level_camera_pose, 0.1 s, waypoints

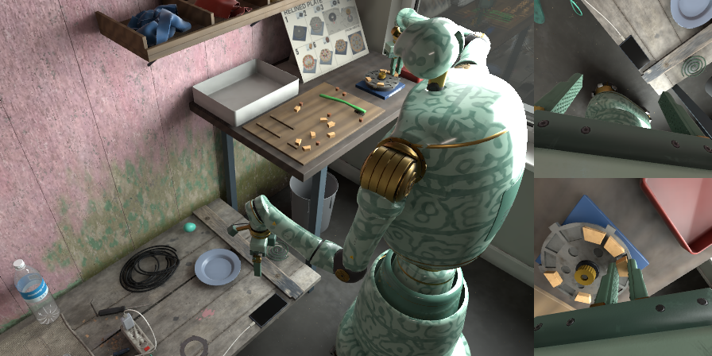R 513 862 1636, 0 100 0, 97 0 24, 15. L -23 1116 896, 0 100 0, 16 0 99, 110. Base. Camera 1746, 0 66 75, 100 0 0
R628715659500600500597500524015 L494779474500600500516500599110 B500500500

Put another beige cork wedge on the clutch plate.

R628716659500600499597500524009
